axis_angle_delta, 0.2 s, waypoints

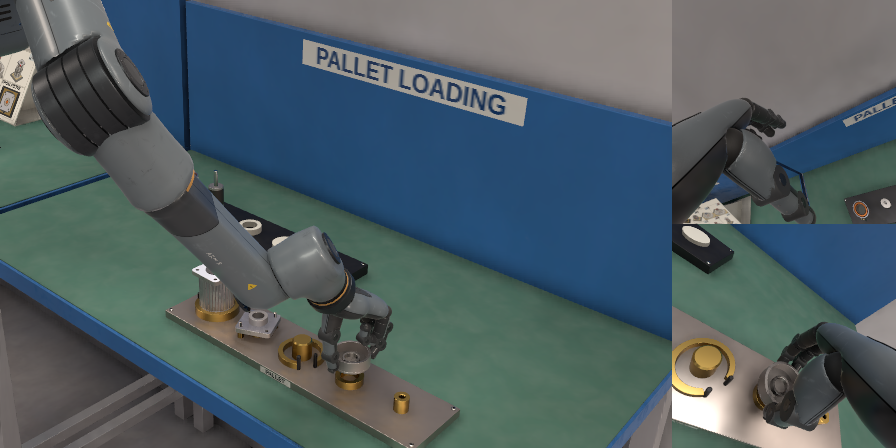R 219 -578 61, 0 0 -100, 94 -34 0, 49, tips 17 14 124, 26 79 124, 6 79 124, -14 42 57. L 577 -54 647, 0 0 -100, -100 0 0, 96, tips 17 13 122, 29 -106 123, 6 -107 125, -18 -107 121. Camera -695 -1005 769, 80 40 -45, 47 -88 5

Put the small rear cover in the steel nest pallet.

right position: -0.4 0.1 -0.6; gripper: 3.4; thumb: 0.1 1.4 -0.1; index: -0.1 -0.5 -0.1; middle: 0.0 -0.8 -0.2; ring: 0.0 -0.1 0.0
left position: 0.0 0.0 0.0
